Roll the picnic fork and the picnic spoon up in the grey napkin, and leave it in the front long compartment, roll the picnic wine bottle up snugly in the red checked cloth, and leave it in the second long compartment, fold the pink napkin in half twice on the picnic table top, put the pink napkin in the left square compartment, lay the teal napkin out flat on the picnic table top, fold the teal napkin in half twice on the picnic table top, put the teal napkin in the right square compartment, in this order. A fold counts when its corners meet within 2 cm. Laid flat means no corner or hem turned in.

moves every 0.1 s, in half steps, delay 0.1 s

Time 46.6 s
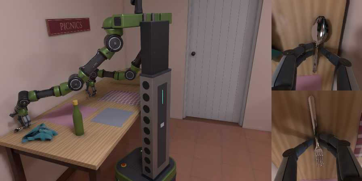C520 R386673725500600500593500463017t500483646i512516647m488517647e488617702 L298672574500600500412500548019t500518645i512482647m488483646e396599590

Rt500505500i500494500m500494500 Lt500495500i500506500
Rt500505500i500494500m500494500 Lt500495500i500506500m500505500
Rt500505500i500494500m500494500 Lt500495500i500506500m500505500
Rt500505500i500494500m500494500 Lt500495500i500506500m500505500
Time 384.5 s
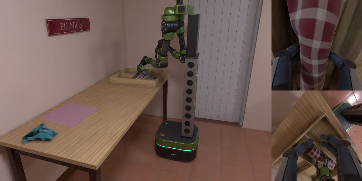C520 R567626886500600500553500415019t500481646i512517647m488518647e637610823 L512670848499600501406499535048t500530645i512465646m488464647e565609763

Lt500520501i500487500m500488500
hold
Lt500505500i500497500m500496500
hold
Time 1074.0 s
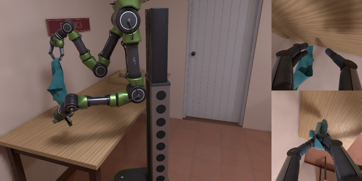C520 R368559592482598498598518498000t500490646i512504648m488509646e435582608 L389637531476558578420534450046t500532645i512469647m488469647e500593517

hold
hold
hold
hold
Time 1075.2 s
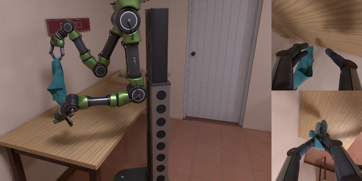C520 R369559593483598498598517498000t500490646i512504648m488509646e436582610 L390637532476557578421535450046t500532645i512469647m488469647e502593520

B482478507
B479473508
B476469509
B472466510
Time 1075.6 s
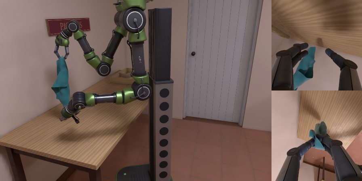C520 R376558602482598498598518500000t500490646i512504648m488509646e443582621 L398637542474557578422535448046t500532645i512469647m488469647e511593532

B469462512
B467458513
B464455514
B462452515
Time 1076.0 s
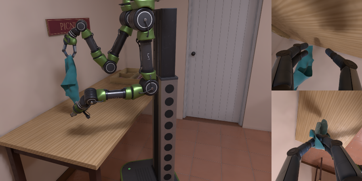C520 R386558615483598497598518504000t500490646i512504648m488509646e453582638 L410637557471557577424535445046t500532645i512469647m488469647e525593552

B460449516
B458447516
B457446516
B456445517
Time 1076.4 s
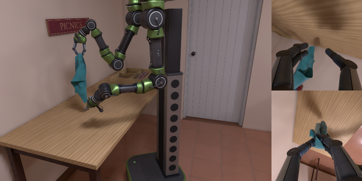C520 R399559635483598496598518509000t500490646i512504648m488509646e465582661 L426637577467557575426535442046t500532645i512469647m488469647e540593578

B455444518
B455443517
B455443517
B455443517
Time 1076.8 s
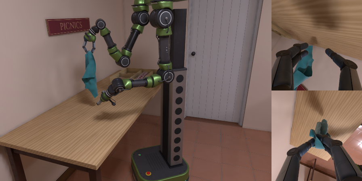C520 R412558656483598495597518514000t500490646i512504648m488509646e476582686 L442637600463557573430535438046t500532645i512469647m488469647e556593608

B456444517
B457445517
B458447517
B460449516
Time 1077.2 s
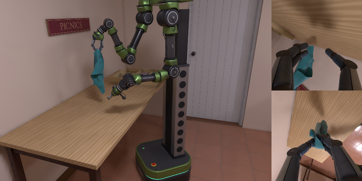C520 R423558679483598494597518519000t500490646i512504648m488509646e486582711 L456637624460558571433534434046t500532645i512469647m488469647e570593637

B462452514
B464455514
B466458513
B469461512
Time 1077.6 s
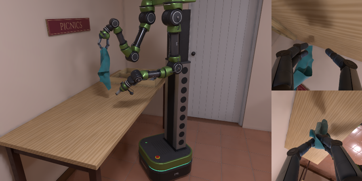C520 R432559698484598493596518523000t500490646i512504648m488509646e493582732 L468637645456558569436534431046t500532645i512469647m488469647e580593661

B472465511
B476470509
B479474508
B482478507
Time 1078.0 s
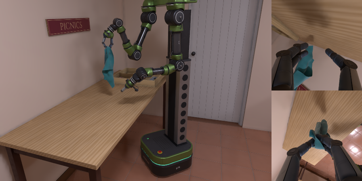C520 R438558712484598493595518526000t500490646i512504648m488509646e498582747 L475636660454558568438534429046t500532645i512469647m488469647e587593679

B486482505
B490487504
B494492503
hold
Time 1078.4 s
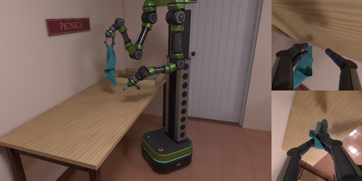C520 R441558719484598492594518528000t500490646i512504648m488509646e499582753 L478637667453558567439534428046t500532645i512469647m488469647e589593686

hold
hold
hold
hold
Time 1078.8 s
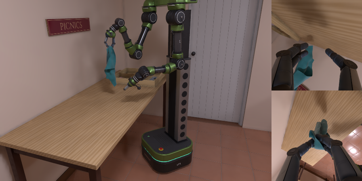C520 R440559718484598493594517528000t500490646i512504648m488509646e499582753 L478637667453557567439535428046t500532645i512469647m488469647e589593686

hold
hold
hold
hold
